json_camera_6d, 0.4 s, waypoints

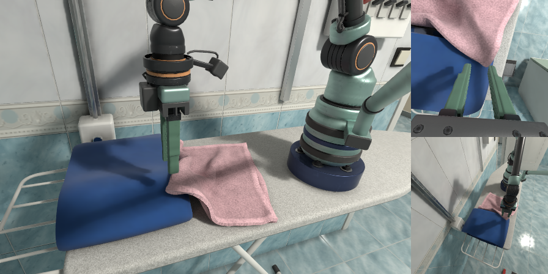R -61 39 415, -5 88 47, 37 45 -81, 29. Camera 1244, 5 -88 -47
{"arm": {"position": [-0.061, 0.039, 0.415], "rotation": [0.927, -0.133, 0.351, 0.371, 0.455, -0.809], "gripper": 0.029}}

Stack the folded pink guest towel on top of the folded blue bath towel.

{"arm": {"position": [-0.057, -0.005, 0.484], "rotation": [0.674, -0.315, 0.668, 0.737, 0.352, -0.577], "gripper": 0.039}}
